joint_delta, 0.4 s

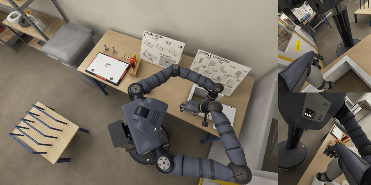R joints 107 32 -95 111 -43 68 119, 348 -15 305, 0 0 -100, -68 73 0, 68, tips 15 5 124, 21 88 125, 4 88 125, -13 88 122, -28 90 109. L joints 83 14 -88 69 -61 90 90, 495 3 171, 0 4 -100, 81 58 2, 51, tips 15 -3 124, 15 -94 126, 7 -44 74, -10 -40 66, -22 -39 60. Torso joints 718. Base. Camera 39 -175 1282, 5 41 -91, 92 -37 -11

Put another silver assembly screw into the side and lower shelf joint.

R500500500500500500500501t500500500i500501500m500500500r500500500l500500500 L487678499737502450595474t502482483i501520482m500500500r500500500l500500500 B500500500
